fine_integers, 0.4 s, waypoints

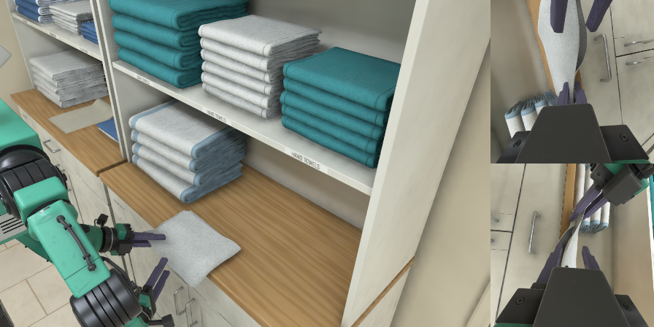R 298 -204 5, 85 53 0, 0 0 100, 40. L 347 -110 12, 87 -21 -45, -44 12 -89, 10. Camera -37 -865 810, 58 60 -55, 72 -69 0
29796,-20357,546,8947,16019,16095,3972,34675,-10993,1193,-13710,17645,-10786,963

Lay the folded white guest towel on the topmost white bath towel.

32166,-18762,546,8978,16057,16056,3972,34700,-11011,1002,-13688,17606,-10823,20
